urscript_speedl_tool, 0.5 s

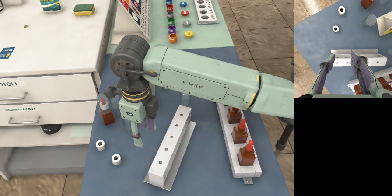R -55 570 435, 1 100 0, 41 -1 91, 46. Base. Camera 715, -6 71 70, 100 8 0

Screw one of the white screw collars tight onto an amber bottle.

speedl(in_tool([0.118, -0.041, 0.049, 0.01, 0.01, -0.72]), a=5)
rq_move(156)
set_base([0.000, 0.000, 0.000])
